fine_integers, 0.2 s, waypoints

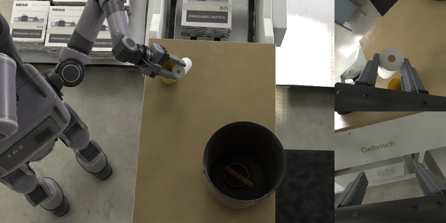R 296 -323 1161, 65 59 -47, 67 -74 0, 94. L 298 519 1258, 51 54 -67, 7 -80 -60, 43. Camera 838 98 2827, -27 18 -94, 65 75 -4
29646,-32320,116127,-22602,-8638,-13467,9400,29767,51907,125762,-24042,1385,-6950,4320

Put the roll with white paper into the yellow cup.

29644,-32329,116127,-22608,-8635,-13474,9400,28405,51939,126691,-24624,538,-8597,3325
